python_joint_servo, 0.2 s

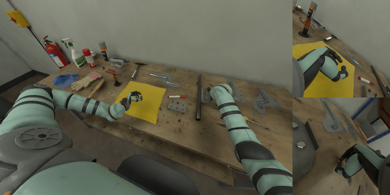R joints 51 15 -17 55 28 -113 118, 615 -271 163, 0 0 -100, 42 -91 0, 0, tips 15 30 90, 16 47 91, 5 37 55. L joints 44 75 -83 124 -22 -64 -139, 466 217 254, 62 -76 -20, -75 -65 11, 6, tips 14 -26 91, 15 -52 92, 6 -37 62. Torso joints 327. Base. Head 22 46. Camera 93 31 707, 61 26 -75, 37 -93 -2
right.servo_j([0.894, 0.267, -0.293, 0.968, 0.495, -1.970, 2.059])
right.gripper.move(0.000)
right.move_thumb(0.015, 0.030, 0.090)
right.move_index(0.016, 0.047, 0.091)
right.move_middle(0.005, 0.037, 0.055)
left.servo_j([0.766, 1.301, -1.442, 2.173, -0.392, -1.109, -2.419])
left.gripper.move(0.006)
left.move_thumb(0.014, -0.026, 0.091)
left.move_index(0.015, -0.052, 0.092)
left.move_middle(0.006, -0.037, 0.062)
torso.move(0.327)
base.move(0.000, 0.000, 0.000)
head.move(0.381, 0.802)

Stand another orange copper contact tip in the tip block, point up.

right.servo_j([0.894, 0.267, -0.294, 0.967, 0.495, -1.970, 2.059])
right.move_thumb(0.016, 0.033, 0.089)
right.move_index(0.016, 0.043, 0.090)
left.gripper.move(0.005)
left.move_thumb(0.015, -0.026, 0.091)
